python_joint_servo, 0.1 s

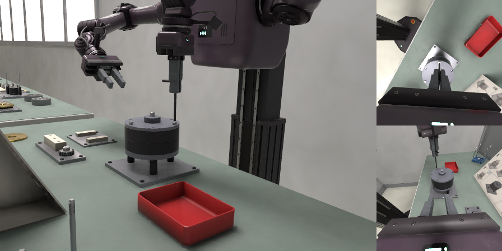R joints 80 83 -96 122 -34 37 49, 386 -137 192, 0 88 -47, 100 0 0, 28. L joints 117 40 -105 126 -80 18 114, 376 126 208, 0 0 -100, 87 49 0, 5. Torso joints 776. Base. Camera 855 725 293, -64 -74 -22, -76 65 4
right.servo_j([1.391, 1.457, -1.681, 2.133, -0.587, 0.654, 0.856])
right.gripper.move(0.028)
left.servo_j([2.038, 0.694, -1.840, 2.192, -1.388, 0.308, 1.995])
left.gripper.move(0.005)
torso.move(0.776)
base.move(0.000, 0.000, 0.000)

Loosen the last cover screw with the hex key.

right.servo_j([1.388, 1.458, -1.684, 2.133, -0.584, 0.653, 0.852])
left.servo_j([2.154, 0.663, -1.973, 2.208, -1.276, 0.347, 1.786])
left.gripper.move(0.000)
torso.move(0.778)
